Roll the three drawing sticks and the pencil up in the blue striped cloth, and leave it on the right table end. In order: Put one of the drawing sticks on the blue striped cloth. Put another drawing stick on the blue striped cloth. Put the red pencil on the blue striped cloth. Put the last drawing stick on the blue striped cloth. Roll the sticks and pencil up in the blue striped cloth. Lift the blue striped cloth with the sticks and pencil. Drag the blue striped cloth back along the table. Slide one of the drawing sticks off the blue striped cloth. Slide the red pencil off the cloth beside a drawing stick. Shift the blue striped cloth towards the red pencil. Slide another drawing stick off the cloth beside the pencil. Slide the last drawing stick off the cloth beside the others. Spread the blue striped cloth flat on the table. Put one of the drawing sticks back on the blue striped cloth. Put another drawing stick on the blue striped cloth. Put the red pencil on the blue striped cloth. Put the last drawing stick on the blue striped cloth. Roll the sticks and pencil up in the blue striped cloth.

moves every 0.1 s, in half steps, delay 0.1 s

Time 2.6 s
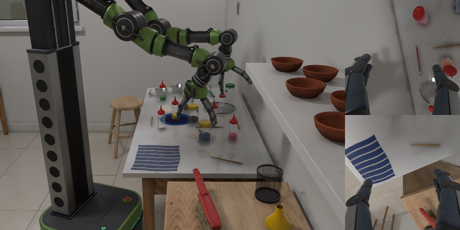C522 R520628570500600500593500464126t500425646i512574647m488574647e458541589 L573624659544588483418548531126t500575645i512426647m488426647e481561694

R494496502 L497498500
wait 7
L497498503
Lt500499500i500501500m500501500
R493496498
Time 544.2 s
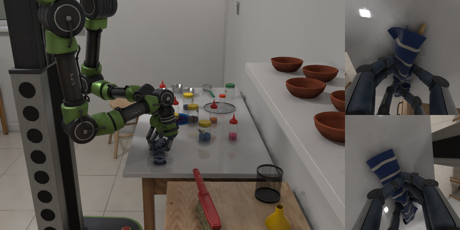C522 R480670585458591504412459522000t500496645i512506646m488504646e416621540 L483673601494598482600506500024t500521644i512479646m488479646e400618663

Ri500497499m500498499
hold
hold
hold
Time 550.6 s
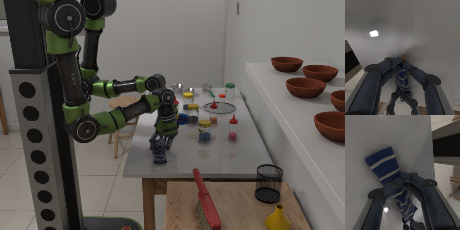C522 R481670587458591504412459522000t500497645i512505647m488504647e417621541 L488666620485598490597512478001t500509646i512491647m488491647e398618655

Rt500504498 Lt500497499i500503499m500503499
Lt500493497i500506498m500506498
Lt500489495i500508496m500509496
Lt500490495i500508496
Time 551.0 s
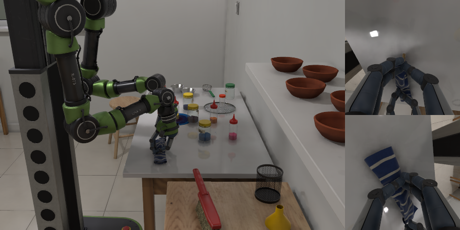C522 R481670587458591504412459522000t500497645i512505646m488503646e417621541 L488666620485598490597512478000t500504645i512495646m488495646e398618655

Ri500496499 Li500507497
hold
hold
hold
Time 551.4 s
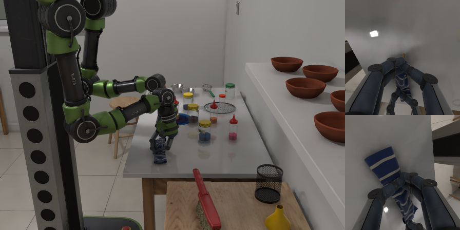C522 R481670587458591504412459522000t500497645i512505647m488503646e417621541 L488666620485598490597512478000t500503644i512496646m488496646e398618655

hold
hold
hold
hold
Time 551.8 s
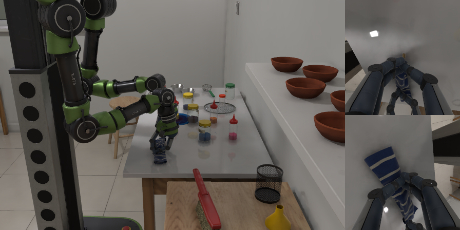C522 R481670587458591504412459522000t500497645i512505647m488503646e417621541 L488666620485598490597512478000t500503644i512496646m488496646e398618655

hold
hold
hold
hold
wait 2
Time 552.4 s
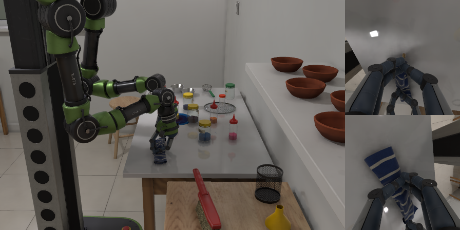C522 R481670587458591504412459522000t500497645i512505647m488503646e417621541 L488666620485598490597512478000t500503644i512496646m488496646e398618655

hold
hold
hold
hold
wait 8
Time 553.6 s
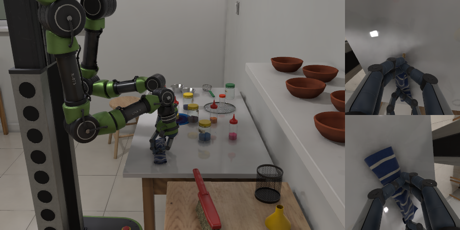C522 R481670587458591504412459522000t500497645i512505647m488503646e417621541 L488666620485598490597512478000t500503644i512496646m488496646e398618655

hold
hold
hold
hold
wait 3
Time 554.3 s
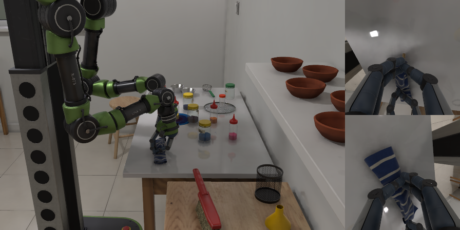C522 R481670587458591504412459522000t500497645i512505647m488503646e417621541 L488666620485598490597512478000t500503644i512496646m488496646e398618655

hold
hold
hold
hold
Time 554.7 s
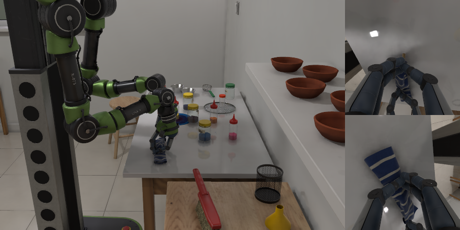C522 R481670587458591504412459522000t500497645i512505647m488503646e417621541 L488666620485598490597512478000t500503644i512496646m488496646e398618655

L498500501500498500500
Lt500488493i500511495m500511495
L499498498498496501500t500485492i500513494m500513494
L499498498498494501500t500485492
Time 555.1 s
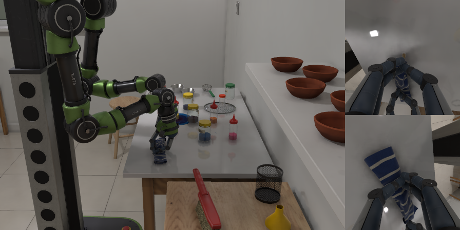C522 R481670587458591504412459522000t500497645i512505647m488503646e417621541 L488667620485598490597512479000t500502644i512497646m488497646e398618655

L499498498500490503500t500485492i500512494m500512494
L500500500500488503500t500487493i500511495m500511495
L499500498500486503500t500488493i500510495
L499500498500484503500t500486492i500512494m500512494
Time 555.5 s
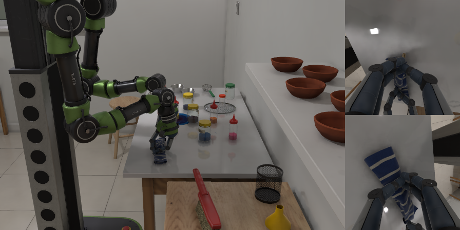C522 R481670587458591504412459522000t500497645i512505647m488503646e417621541 L488666620484598488598514485000t500502643i512497646m488497646e398618655

L497500500500482503500
L498500501498480504500
L498500501498480504500
L500500500499478506500
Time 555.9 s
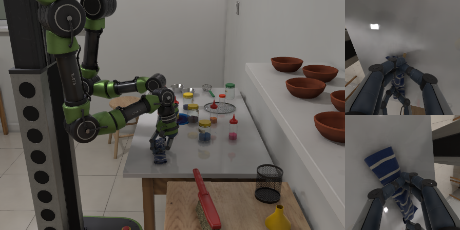C522 R481670587458591504412459522000t500497645i512505647m488503646e417621541 L488667620483598486599516495000t500502643i512497646m488497646e399619655

L500500500499478506500
L500500500499476506500
L500500500499476506500
L499500498499476506500
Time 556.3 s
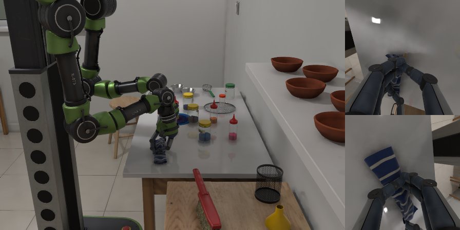C522 R481670587458591504412459522000t500497645i512505647m488503646e417621541 L489667620482597483598519509000t500502643i512497646m488497646e400619655

L499498498498478504500
L498500501498478504500
L498500501498478504500
L498500501499476506500
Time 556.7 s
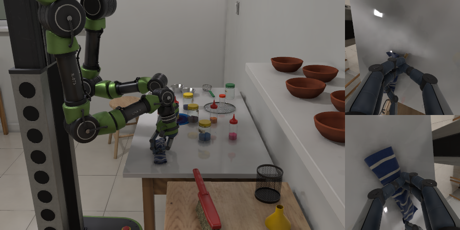C522 R481670587458591504412459522000t500497645i512505647m488503646e417621541 L489667620482596479595523522000t500502643i512497646m488497646e401619654

L498500501499476506500
L499500498499476506500
L500500500499478506500
L499500498499478506500
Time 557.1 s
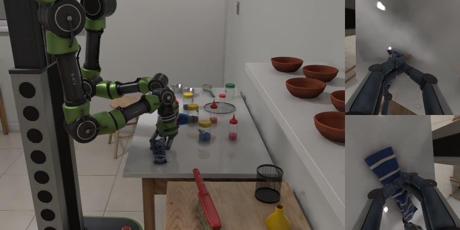C522 R481670587458591504412459522000t500497645i512505647m488503646e417621541 L489667620482595476590526536000t500502643i512497646m488497646e401619654

L498500501499478506500
L498500501498476504500
L500500500500478503500
L500500500500478503500
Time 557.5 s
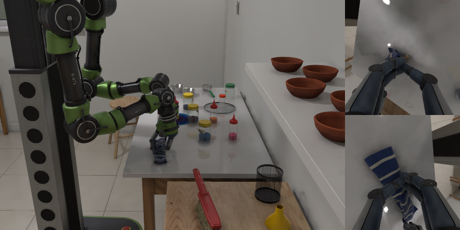C522 R481670587458591504412459522000t500497645i512505647m488503646e417621541 L489667620483595473583529547000t500502643i512497646m488497646e403619654

L500500500501480504500
L500500500499482506500
L500502500498486504500
L500502500500488503500
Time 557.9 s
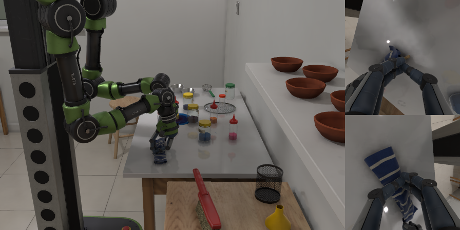C522 R481670587458591504412459522000t500497645i512505647m488503646e417621541 L489668620484594471576531557000t500502643i512497646m488497646e404620654

L497506500498492501500
L497508500500494500500
L497510500
L499510498
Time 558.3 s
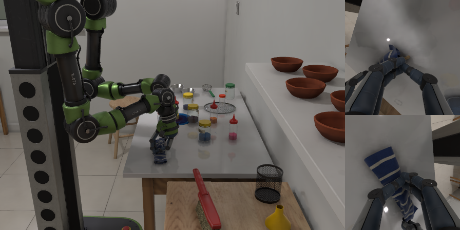C522 R480670587458591504412459522000t500497645i512505647m488503646e417621541 L489669620484594469573532560000t500502643i512497645m488497646e404620653

hold
hold
hold
hold
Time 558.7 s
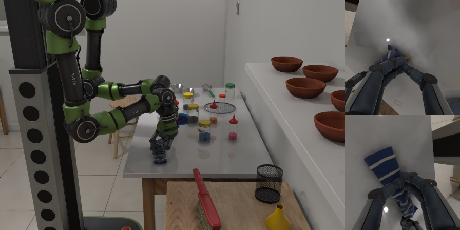C522 R481670587458591504412459522000t500497645i512505647m488503646e417621541 L489670620484594469573532561000t500502643i512497645m488497646e404620653

hold
hold
hold
hold
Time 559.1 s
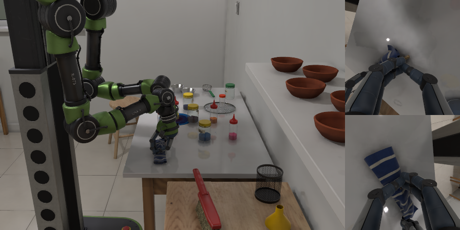C522 R480670587458591504412459522000t500497645i512505647m488503646e417621541 L489670620484594469573532561000t500502643i512497645m488497646e404620653

hold
L497502500
L497504500
L497506500
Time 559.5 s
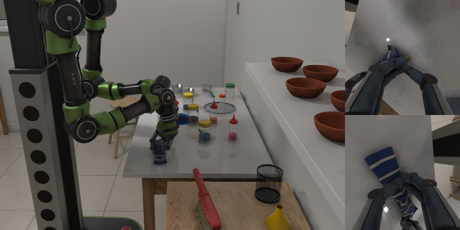C522 R481670587458591504412459522000t500497645i512505647m488503646e417621541 L489670620484594469573532561000t500502643i512497646m488497646e404620653

L497506500
L497506500
L498506501
L498506501
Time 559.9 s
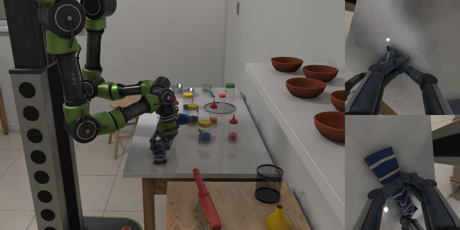C522 R481670587458591504412459522000t500497645i512505647m488503646e417621541 L489671620485594469573532561000t500502643i512497645m488497646e403620654

L498508501
L500500500
L498498501
hold
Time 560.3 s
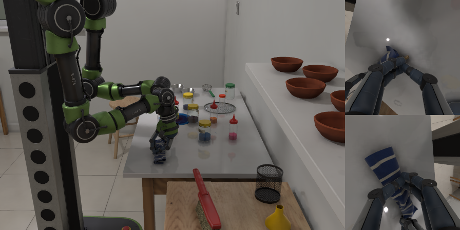C522 R480670587458591504412459522000t500497645i512505647m488503646e417621541 L489671620484594469573532561000t500501643i512497645m488497646e404620653

L497500500
hold
hold
hold
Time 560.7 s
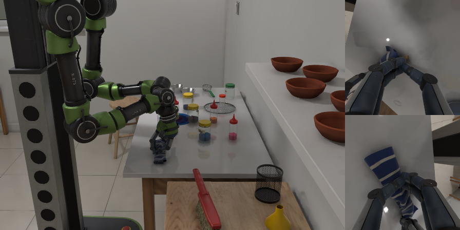C522 R481670587458591504412459522000t500497645i512505647m488503646e417621541 L489671620484594469573532561000t500501643i512498645m488497646e404620653

hold
hold
hold
hold
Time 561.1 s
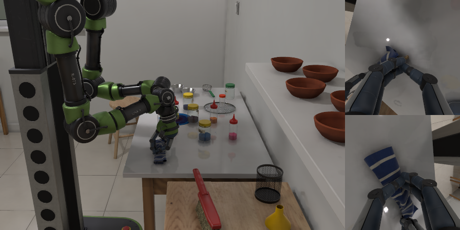C522 R481670587458591504412459522000t500497645i512505647m488503646e417621541 L489671620484594469573532561000t500501643i512498645m488497646e404620653

hold
hold
hold
hold
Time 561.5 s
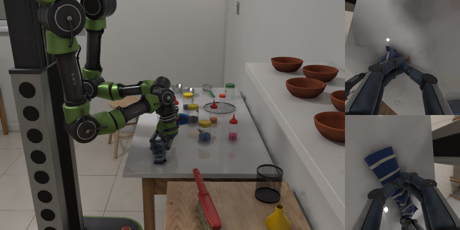C522 R481670587458591504412459522000t500497645i512505647m488503646e417621541 L489671620484594469573532561000t500501643i512498645m488497646e404620653

hold
hold
hold
hold
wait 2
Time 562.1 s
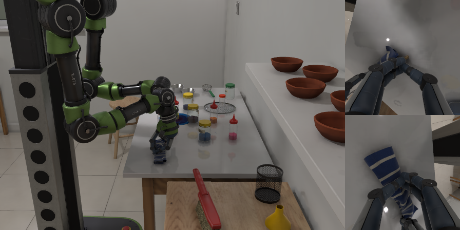C522 R481670587458591504412459522000t500497645i512505647m488503646e417621541 L489671620484594469573532561000t500501643i512498645m488497646e404620653

hold
hold
hold
hold
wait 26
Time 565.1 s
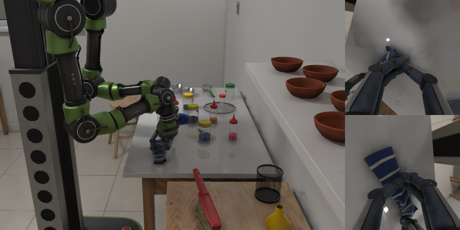C522 R481670587458591504412459522000t500497645i512505647m488503646e417621541 L489671620484594469573532561000t500501643i512498645m488497646e404620653

hold
hold
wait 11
L497502500
L497504500
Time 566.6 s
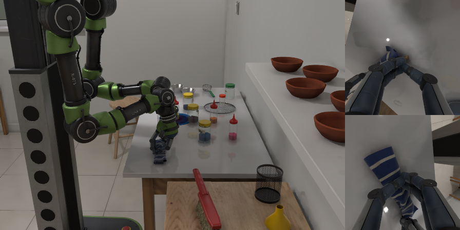C522 R481670587458591504412459522000t500497645i512505647m488503646e417621541 L489671620484594469573532561000t500501643i512498645m488497646e404620653

hold
hold
L497506500
hold
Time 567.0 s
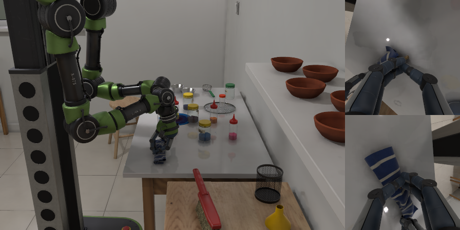C522 R480670587458591504412459522000t500497645i512505647m488503646e417621541 L489671620485594469573532561000t500501643i512498645m488497646e403620653

L497504500
hold
hold
hold
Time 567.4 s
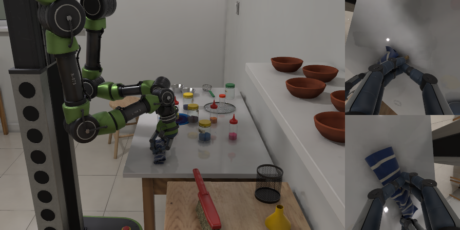C522 R480670587458591504412459522000t500497645i512505647m488503646e417621541 L489671620485594469573532561000t500501643i512498645m488497646e403620653

hold
hold
hold
hold
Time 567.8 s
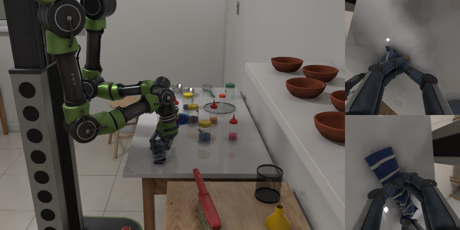C522 R480670587458591504412459522000t500497645i512505647m488503646e417621541 L489671620484594469573532561000t500501643i512498645m488497646e403620653

hold
hold
hold
hold
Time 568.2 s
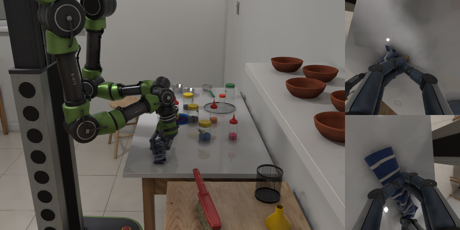C522 R480670587458591504412459522000t500497645i512505647m488503646e417621541 L489671620484594469573532561000t500501643i512498645m488497646e403620653

hold
Ri500496498
L497506500
hold
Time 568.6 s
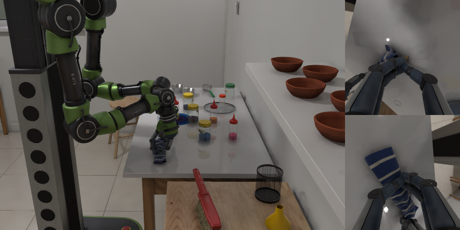C522 R480670587458591504412459522000t500497645i512504646m488503646e417621541 L489671620484594469573532561000t500501643i512498645m488497646e403620653

L497504500
hold
hold
L500506500
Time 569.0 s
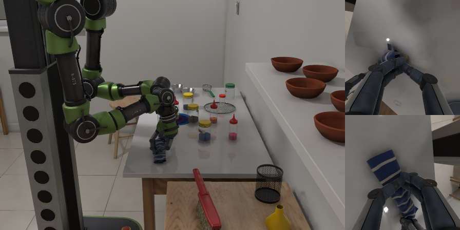C522 R480670587458591504412459522000t500497645i512504646m488503646e417621541 L489671620484594469573532561000t500501643i512498645m488497646e403620654

hold
L497504500
L497504500
hold
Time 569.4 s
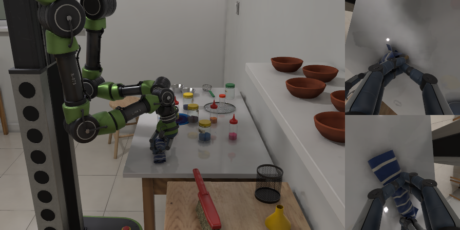C522 R480670587458591504412459522000t500497645i512504646m488503646e417621541 L489671620484594469573532561000t500501643i512498645m488497646e404620653

hold
L497506500
R499500498
R499500496 L497504500
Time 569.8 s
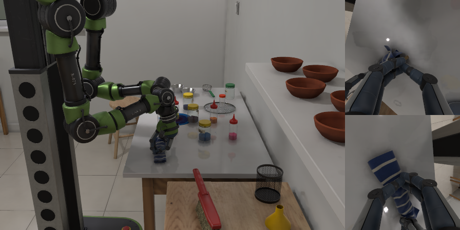C522 R480670587458591504412459522000t500497645i512504646m488503646e417621541 L489672620485594469573532561000t500501643i512498645m488497646e404620653

R498500494
R499500493
R498500494 L497506500
R496502493
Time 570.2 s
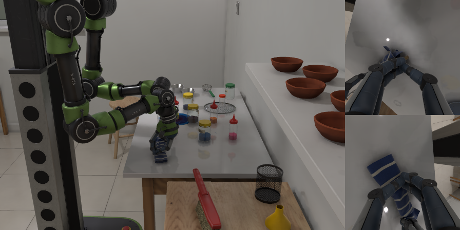C522 R480670586458591504412459522000t500497645i512504646m488503646e417621541 L489672620484594469573532561000t500501643i512498645m488497646e404620653

R496502493
R496502493 L497504500
R499502493
R498500491
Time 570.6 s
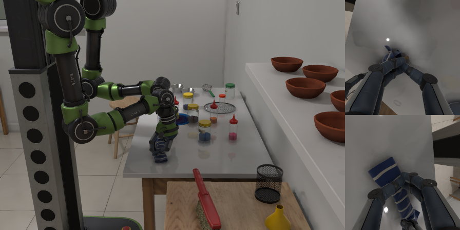C522 R480671585458591504412459522000t500497645i512504646m488503646e416621540 L489672620485594469573532561000t500501643i512498645m488497646e403620653

R498500491
R496500493
R498500494
R499500493
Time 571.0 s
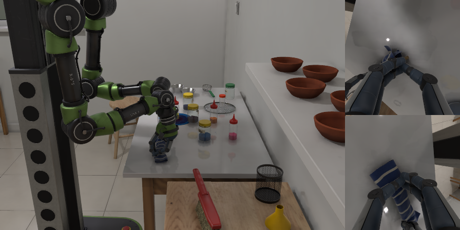C522 R480671584458591504412459522000t500497645i512504646m488503646e415621540 L489672620485594469573532561000t500501643i512498645m488497646e403620653

R499500493
R498500491
R498500491
hold
